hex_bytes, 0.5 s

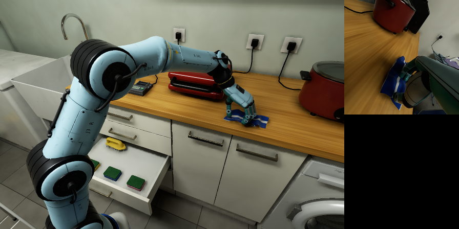R 279 498 616, 0 100 0, 92 0 -39, 47, tips 18 25 148, 25 90 148, 5 89 148, -15 85 145, -33 89 130. Camera 1000, -1 62 79, 100 2 0

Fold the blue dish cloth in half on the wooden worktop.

7C083C6CF800800800B8D80C8C97D68087AF8087FF7C77F6800800800800800800
